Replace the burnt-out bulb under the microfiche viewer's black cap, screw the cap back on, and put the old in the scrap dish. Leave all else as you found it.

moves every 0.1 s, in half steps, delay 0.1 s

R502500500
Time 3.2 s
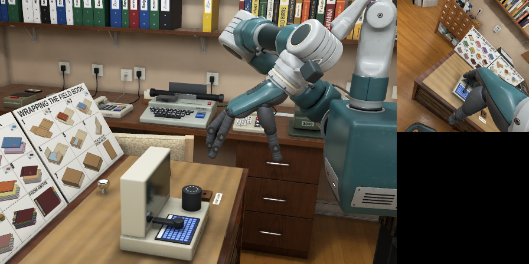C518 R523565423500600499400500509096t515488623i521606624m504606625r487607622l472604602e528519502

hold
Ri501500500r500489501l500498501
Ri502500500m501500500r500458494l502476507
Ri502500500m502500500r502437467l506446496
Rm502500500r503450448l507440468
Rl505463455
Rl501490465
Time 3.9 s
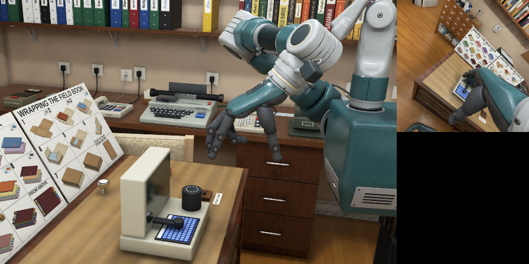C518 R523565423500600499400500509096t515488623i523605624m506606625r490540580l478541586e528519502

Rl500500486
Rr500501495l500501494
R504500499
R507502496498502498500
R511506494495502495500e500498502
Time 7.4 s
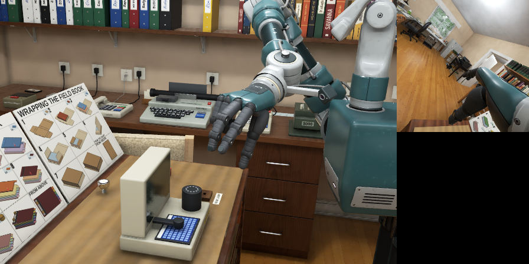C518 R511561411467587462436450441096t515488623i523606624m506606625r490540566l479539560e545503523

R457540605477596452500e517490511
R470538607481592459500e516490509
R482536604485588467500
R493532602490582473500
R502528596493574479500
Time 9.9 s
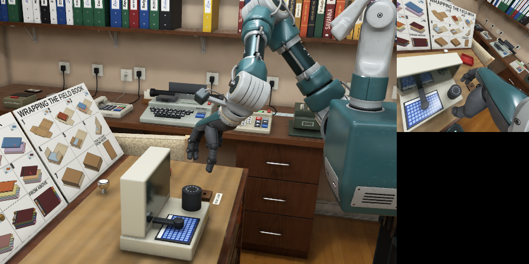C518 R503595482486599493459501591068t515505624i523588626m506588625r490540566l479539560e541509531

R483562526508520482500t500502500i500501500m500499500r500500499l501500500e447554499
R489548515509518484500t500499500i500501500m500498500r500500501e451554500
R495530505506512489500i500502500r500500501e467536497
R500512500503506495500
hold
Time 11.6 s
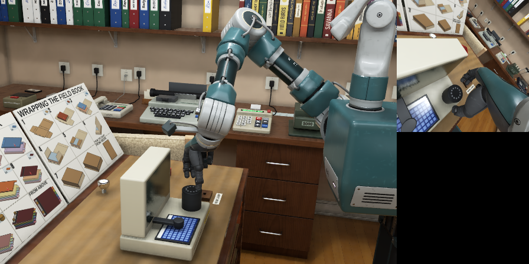C518 R500608488500600500473500596064t515507624i524587626m506586625r490540566l479539560e531519530

R502524502t500506500i500498500m500497500r500500499l500500499e483526508
R502530502t500501500i500499500m500499500r499500500l499500500e478536513
R500526502t500505500i500498500m500497500e482532512
R502522500t500498500i500499500m500501500
R503520497t500502500i500498500m500497500l501500500
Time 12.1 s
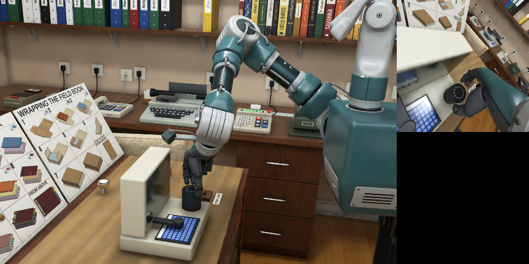C518 R500614489500600500474500596058t515511624i524585626m506584625r489540566l478539560e527525532

R503516497t500504500i500493500m500495500r501500500
R502512498i500489500
R502506498t500504500i500495500m500495500
R502502498t500504500i500500499m500495500
Ri500501500m500495500
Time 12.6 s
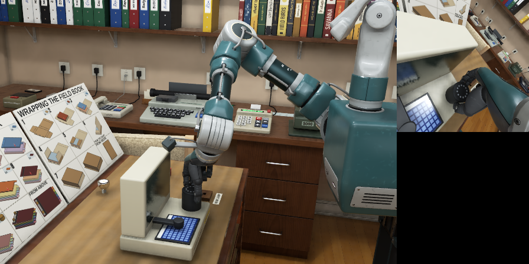C518 R500617489500600500473500596048t515515624i524579626m506578625r490540566l479539560e526527531

Rt500507499i500494499m500497499
Rt501522495i499485498m500490497r500500498l500500498
R502500498500496500500t503536489i498478496m500483494r500500497
R502498498500472500500t504536488i498479495m500483494l501500497
R502498498500444500500t503534490i498478496m500483495r500500497
R499498496498420500500t501530492i498481497m500486496r500500497l501501497
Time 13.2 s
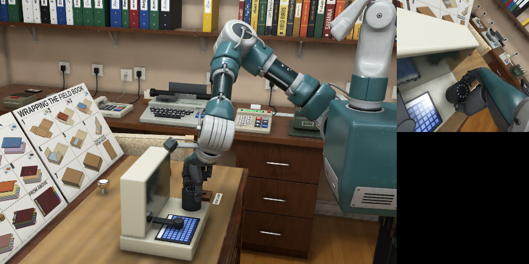C518 R501617489500600500461500592042t518519624i524578625m506574625r491540563l479539557e527526534

R497498495498404500500t497525494i499484497m500489497r500500497e530492561
R496498493498398500500t495519496i499487498m500492498r500500497l500500498
R498498492500398500500t496513498i500489499m501494499r500500497l500500498
R500498492498398500500t500509499i500491499m501495499l500500498e551516595
R505498493498398500500t503507499i500493499m501495499r499501498l500501498e554542607
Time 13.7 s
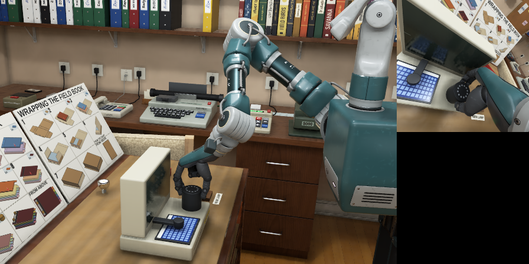C518 R499617489501600501405501530044t512518624i524577626m506576625r491540559l479540553e537527554

R505500493498398502500t505508499m500496499
R505500493498402500500t505509499i499492499m500494498
R505498493498414500500t505514498i499490499m500492498r500502499l500501499
R505500493498428500500t505519496i499487498m500490497
R505498493498434500500t506521496i499486498m500489497
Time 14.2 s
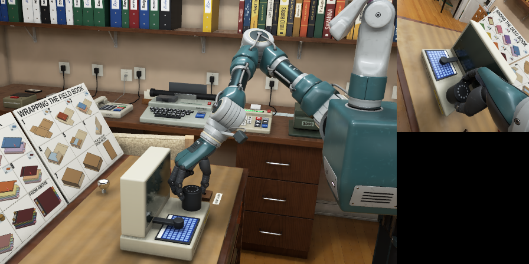C518 R499617489500600501414501448044t513517624i524577626m505575625r490542557l478541551e549534571

R505498493498440500500i499487498r500501499e512514518
R505498493496444501500t506520497i499488498m501491498e504550530
R505498493496444501500t505519497i499489498m501492498e497580535
R505500495498442498500t503513498i499493499m501495499e489586527
R505500495500436498500t501503500i500498500m500499500
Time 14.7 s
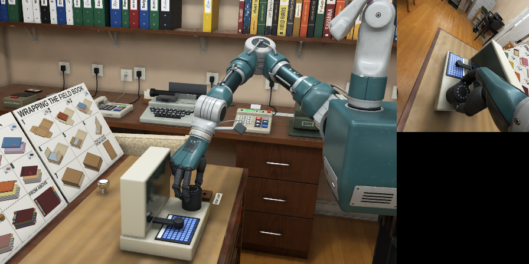C518 R498617489500600500453500412044t514517624i524576626m506574625r490543556l478542551e549546577

R505500495500440500500t499500500i500501500m499501500
R505500495498464500500t500499500i500501500m499501500
R503500497t500499500i500502500m500502500
Rt500499500i500503500m500503500
Rt500494500i500507500m500507500r500499502l500499501
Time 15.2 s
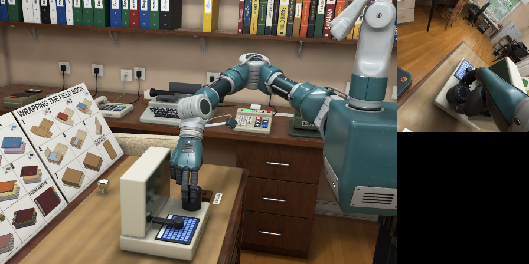C518 R499617488500600500485500401049t513514625i524578626m505577625r490543556l478542551e546553577

Rt501494500i500507500m501508500r500497503l501497503
Rr500498506l500498505
R500500500t501499500i500501500r500499504
Rt501500500l500500502
Rr500500502l501500502
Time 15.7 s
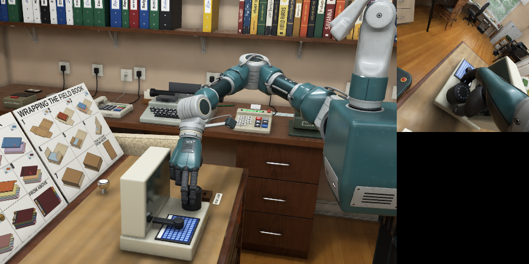C518 R499617488500600500485500401062t514508625i524585626m506585625r490540561l478539556e546553578

hold
Rr500500502l500500502
Rr500500502l500500502
R502498498500520500500r500500502
R503498497500548500500r500500502
R505498497500562500500l500500501e520452498
R505498497500562500500
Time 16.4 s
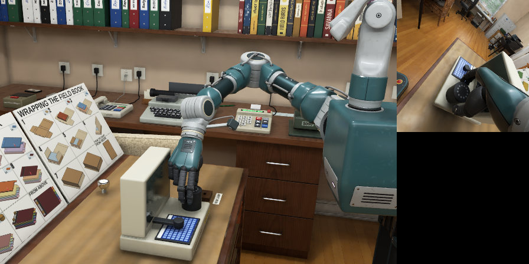C518 R499617489500600500458500409062t515508625i524585626m506585625r490540566l479539559e549547578

R505498497502562500500e508482498
R505500497502566498500e497524507
R502500500500572500500e488550509
R502500498500576500500e472550496
R502500498500586500500
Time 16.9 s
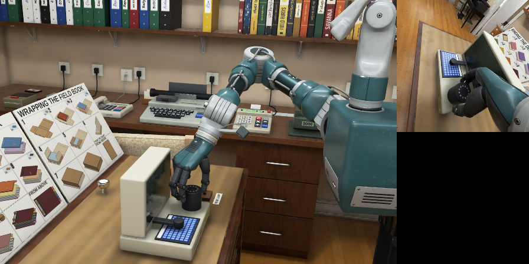C518 R499617489501600500416501446062t515508625i524585626m506585625r490540566l478539560e547552578

R503500495502594500500
R503498495502598500500e431478429
R503500497502600500500
R504500499502600500500e435470408
R504500499504600499500
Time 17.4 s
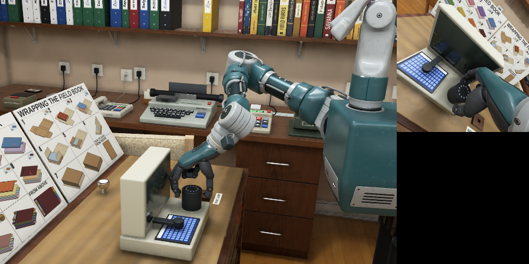C518 R500617488500600499404501530062t515508625i524585626m506585625r490540566l478539560e530548560

R504500499503600497500e452478412
R504502499502598498500t500502500i500499500m500498500e470450410
R504498499504590499500t500507500i500493500m500492500e484438417
R505496497504576499500t500501500i500497500m500496500e492454436
R503498497502546498500t501510499i500496499m500495499r500500499l501500499
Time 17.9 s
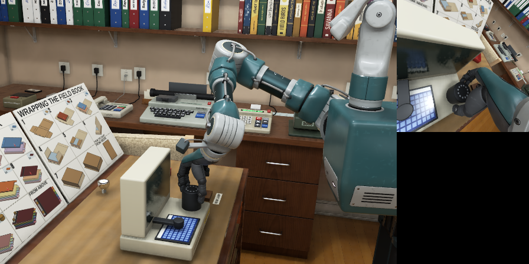C518 R500617489500600500461500592054t515512625i524581626m506580626r490540566l478539560e522537538

Rt500501500i500498500m500498500r499500500l501500500
Rt500504500i500495500m500495500
R502500500500496500500t500499500i500495500r500500501
R502500498500474500500t500508499m500497499
R501500496500446500500t501524495i499490498m500491497r500501498l500500498e513490524
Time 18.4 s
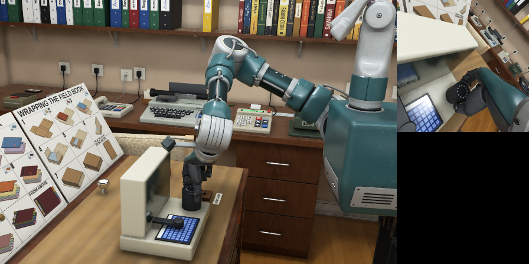C518 R500617489500600500470500595047t515515624i524577626m506576625r490540566l479539560e523537538

R501498496498422500500t503538489i498482496m500484495r500500497
R501498496498408500500i498481496m500484495r500500497l501500497
R499498496498402502500t503533490i498480496m500483495r500500497
R499498494500402502500t503528492i499483497m500485496r500500497l501501497
R500498492500402500500t503524494i499486498m500488497r500500497
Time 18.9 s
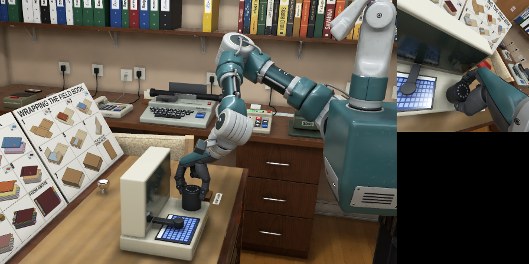C518 R500617489500600500412500548042t514519624i524577625m506575625r490540562l479539556e531537555

R500498492498400500500t503519496i499489498m500490498r500500497l500500498
R500498492498400500500t504514498i499491499m500492499r500501497l500500498e568526588
R500498492498402500500t505511499i499492499m501493499l500500498e565520572
R502496491498410500500t505510499i500493499m501494499r500501498l500501498e555516554
R503498493498422500500r500501498e538510535
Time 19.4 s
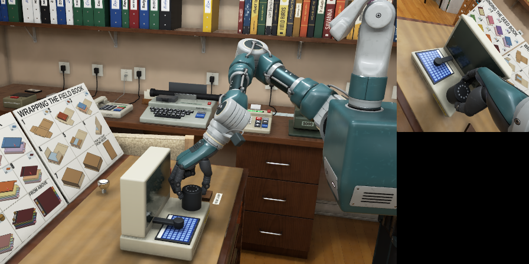C518 R499617489500600501408501460044t513517624i523577625m506575625r490541558l479540553e547542574

R505498493498428498500t505513498l500501499
R502498491496432499500t505515498m500494498r499501499l500501499
R502498491496436499500i499493499r499501499e502548520
R503498493498438500500t503513499i499495500m500496499e492576518
R501498494500436498500t500505500i500499500m500499500r501500500
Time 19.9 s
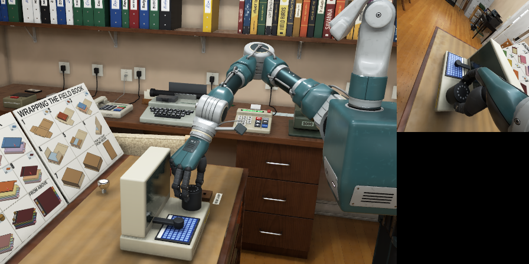C518 R498617488500600501451500413044t515516625i523576625m506574625r490542556l478542551e549550579

R503498493500436498500t498500500i500501500m500501501
R503498493498458498500t498499499i500502499m500502500
Rt499499500i500503500m500503500
Rt499499500i500503500m500504500l500499501
R503500497500500498500t500496500i500506500m500507500r500499502
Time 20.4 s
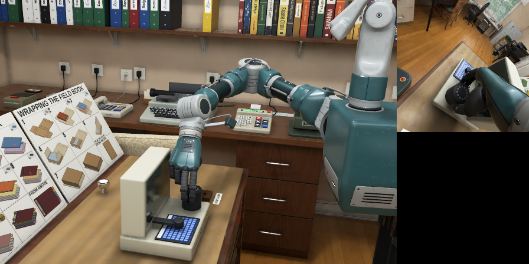C518 R498617488500600500485500401050t514512625i524578625m506577625r491542556l478542551e546557578

Rt500495499i500506500m500508500r499499502l500499501
R502500498t501497500r499499506l501499505
R502500498500504500500t501499500r499499504l501499504
R502500500502528500500m501501500
R504498499502554500500r500500502l500500502
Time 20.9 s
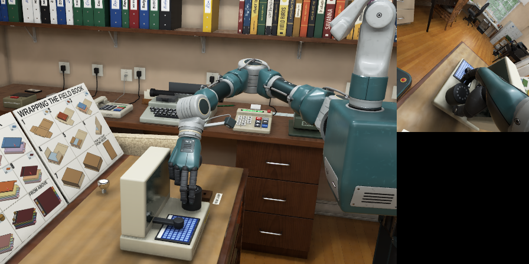C518 R498617488500600500482500402062t515508624i524585625m506585625r490540562l479540556e547556578

R506498499500568500500e521460504
R505498497500568500500r500500502l500500502
R505500497500568500500r500500502l500500502e504498501
R503500497500574500500r500500502e493538506
R502500500500578500500r500500502e479544496
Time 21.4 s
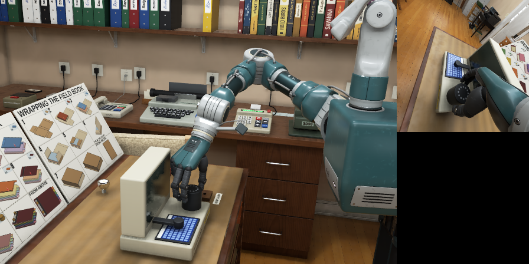C518 R499617488501600500428501430062t515508624i524585625m507585625r490540565l478539558e549553579

R502498500500586500500l501500501
R503500497502594500500
R503500495502598500500
R503500497502600500500e428482422
R504500499502600500500e432470412
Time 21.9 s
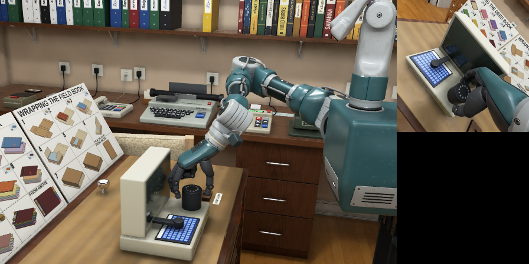C518 R499617488500600499400501506062t515508624i524585625m507585625r490540566l479539560e534553566

R504500499504600499500e437476409
R504500499503600497500e451460406
R506502499503600497500i500499500m500499500e467438405
R504498499503592497500t500506500i500494500m500494500e483428412
R504498499502580498500t500511500i500489500m500489500e489460439
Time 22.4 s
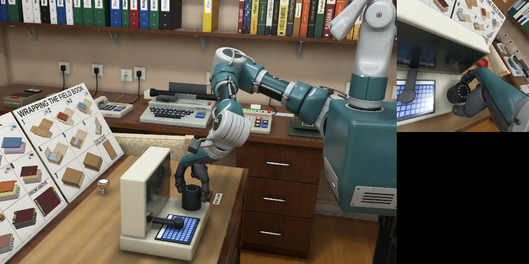C518 R500617489500600499444500583061t515508624i524584625m507584625r490540566l479539560e523540543

R504498499502556500500t500507500i500497500m500497500r500500499
R504500501502526500500t501518497i499492499m499493498r500500497l500500498
Rt503531492i498485498m499487496
Rt504538487i498480496m499483494r500500497l500500497
R500500500500482498500t504536488i498481496m500486495r500500497
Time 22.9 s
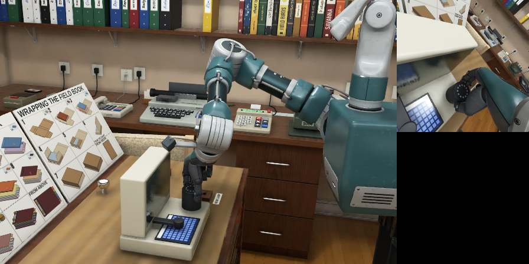C518 R500617489500600500474500596043t515519624i524577625m506575624r490540563l479540557e522539538

R500498498500454500500i498478495m500483495r500500497l501501498
R500498498500428500500t503531491i499481496m500486496r500500497l501501498
R499498496500410500500t502525494i499484498m500488498r500500497l500501498
R499498496498402500500t501519496i499488498m500491498l500500498
R499498494498400500500t501512498i499491499m500494499r500501497l500500498e548502582
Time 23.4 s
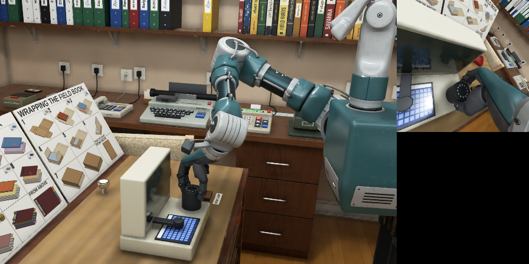C518 R500617489501600500426500567043t514519624i524578626m506575625r490540559l479541554e528539550

R500498492498400500500t502507499i499493499m501496499l500501498
R500498492498400500500t502507499i500494499m501497499l500501498e564516588
R502498491498400500500t504510499i500492499m501495499r500501499
R502498491498400500500t504516498i499490499m500493499r500502499
R502498491498408500500t505521496i499488498m500491498e556524560
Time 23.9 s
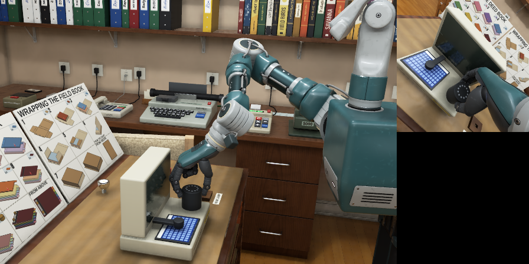C518 R499617489501600501402501482044t513517624i524577625m506576625r490542557l478541551e543543572

R505498493498420500500e543510538
R505498493498426500500t506519496i499490498m500492498
R502498491498430500500m500493498
R502498491498434498500t506518497i499491499e504536518
R503498493498436498500t504516498i500493499m501495499e496566519
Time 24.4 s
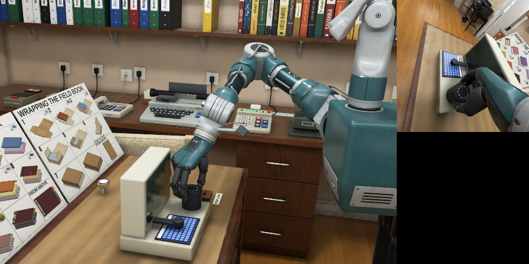C518 R498617489499600501438501421044t514516624i523576625m505574625r490543556l478541551e549547578

R503498493498434498500t501507500i500497500m500498500
R503498493498434498500t499500500i500501500m500501500
R503498493498452498500t499500500i500501500m500502500
Rt499500500i500502500m500503500
Rt499500500i500503500m500503500
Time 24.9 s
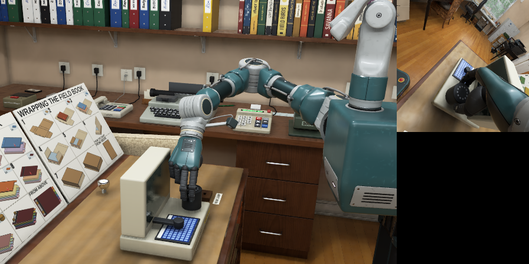C518 R498616488499600500485499401049t514513625i523577625m506576625r490543556l478541551e546557578

Rt499498499i500505500m500505500
Rt500495499i500507500m500508500r500500503l500499504
Rt501495499r500499504l500499503
Rt501497500m501504500r500498507l500498506
R504502499502500500500t501500500
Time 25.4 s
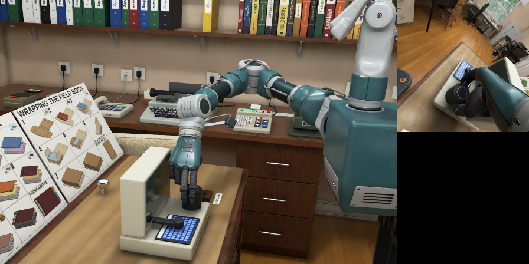C518 R498616488500600499485499401061t514508624i524584625m506584625r490542559l478540554e546557578

Rr499500503l501499504
R503500497r500500502
Rr500500502
Rl500500501
R502498498500510500500r500499501
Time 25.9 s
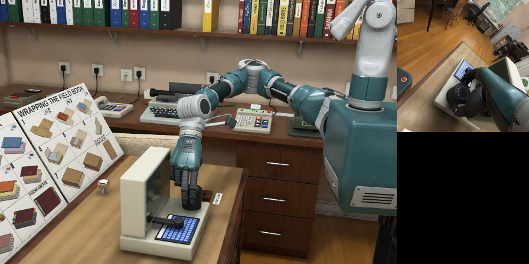C518 R499617488500600500485500401061t515508624i524585625m507585625r490541565l479539559e546557578

R502498498500536500500r500499501
R504498499500560500500
R506498499500568500500
R505498497500568500500
R503500497500570500500e501510504
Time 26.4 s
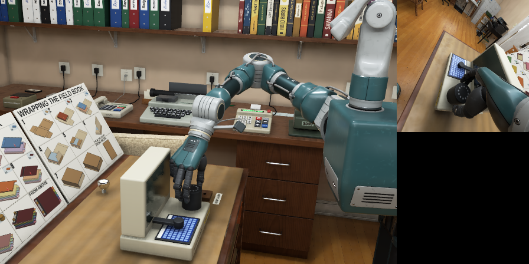C518 R499617488500600500440500420061t515508624i523585625m507585625r490540566l479539560e550551579

R503500497500576500500e486546501
R502500500500584500500
R502500498502590500500
R503500497502596500500
R503500497502600500500
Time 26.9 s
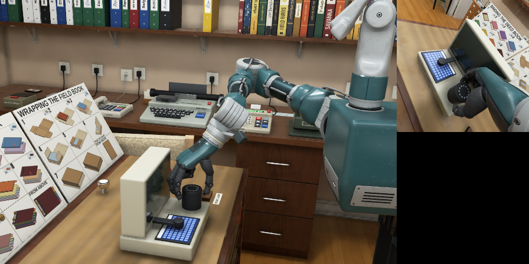C518 R499617488501600500401501486061t515508624i523585625m507585625r490540566l479539560e540556573

R503500497502600500500e429476417
R504500499502600500500
R504500499504600499500e443466408
R506500499503600497500e458434403
R504498499503598497500t500504500i500497500m500497500e477414403
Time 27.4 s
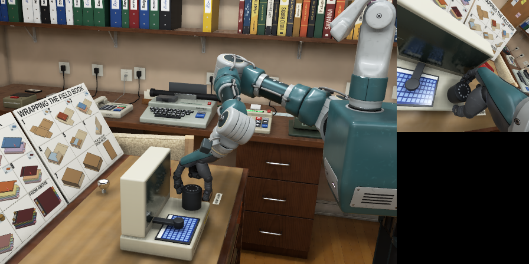C518 R500617488500600499429501570061t515508624i523585625m507585625r490540566l479539560e524547550

R504498501502588498500t500506500i500492500m500492500e490428418
R504498501502574498500t500506500i500490500m500490500e496456442
R502498502502544500500t500505500i500495500m500495500
Rt500504500i500501500m500497500
R503500497t500499501i500499500m499500500
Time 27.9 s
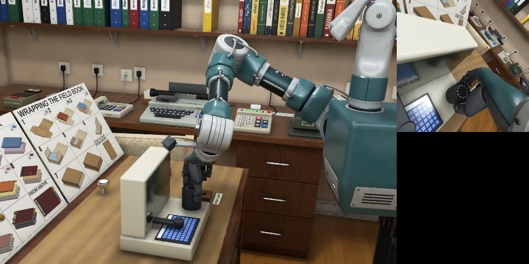C518 R500617489500600500473500596047t515515624i524578626m507576625r490540566l479539560e523536537

R503500497500496498500t501515498i499491498m500493498r500500499l500500499
R501500496500472500500t502530493i498483497m499486496r500500497l501500497
R501498496500442500500t504539487i498478495m499481494
R501498496500420500500t503534490i498481496m500484495r500500497l501501497e524488544
R499498496498406500500t503531491i499480496r500500497l501500497e531502567
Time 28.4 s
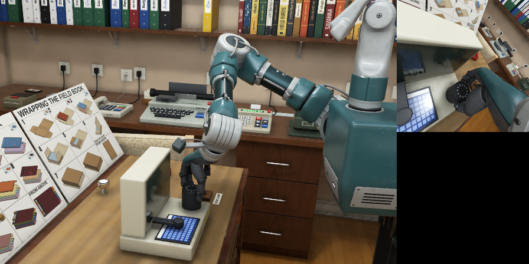C518 R500617489501600500441500580042t515519624i523577625m505574625r490540563l479539557e525535543

R501498494498402500500t502525494i499484497m501487496r500500497l500500498
R500498492498400500500t502519496i499486498m500489497r500500497l500500498
R502498489498400500500t502514498i499489499m500492499r500500497l500500498e557518592
R504498489498400500500t503509499i499491499m500494499l500501498e565522592
R504498489498398500500t503507499i500493499m500495499r500501498l500501498e568526586
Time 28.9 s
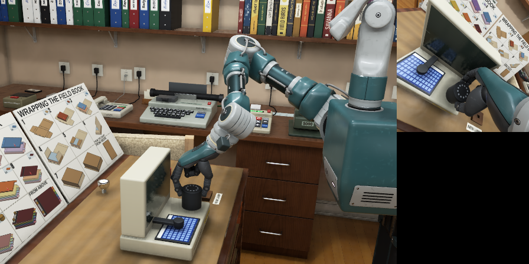C518 R499617489501600501400501503043t512518624i524577626m506575625r491540558l479540553e538539565

R504498491498400500500t504506499e565526574
R506498490496410501500t505508499i500492499m501493498l500501499e555516554
R506498490498422500500t506513498i499490499m501492498r499501499e539510537
R507498492498428498500t506518497i499489498m501490497l500501499
R505498493498432498500r499501499
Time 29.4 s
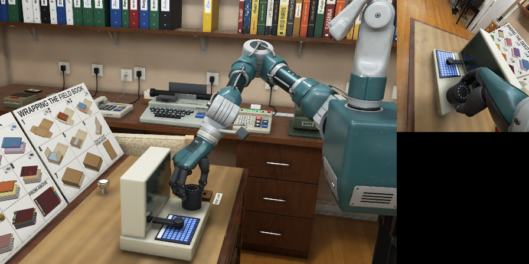C518 R499617489500600501428501431043t513517624i524576626m506574625r490541557l478541551e549542576

R505498493496436501500t506517497r500502499e502550520
R505498493498436500500t504512499i499493499m500494499r500501500e492576520
R505498495498434498500t501504500i500499500m500499500r500499500
R505498495500438498500t499500500i500501500m500501500
R505498495498462498500t499499500i500502500m500502500
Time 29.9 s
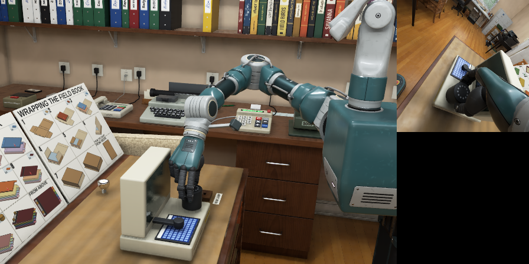C518 R499617488499600501479500402046t513515624i524576625m506574625r490541556l478542551e547555578

R503498495498486498500t500499500i500502500m500503500
Rt500499500i500503500m500503500
Rt500496500i500506500m500507500r500500502l500499501
Rt501494500i500507500m500508500r500501504l501497503
Rt502496500r500500504l501498505
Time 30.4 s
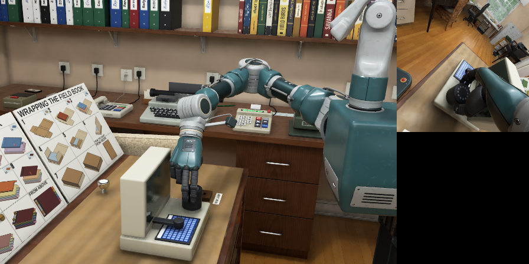C518 R499616488500600499485499401058t513510624i524583625m506582625r490541558l478540552e546557578

Rt502499500
R502500500502516500500r500498504l500500502
R502500500502542500500l500500502
R504498499500560500500r500499503
R505498497500566500500m501500500r500500502l500500502e519458504
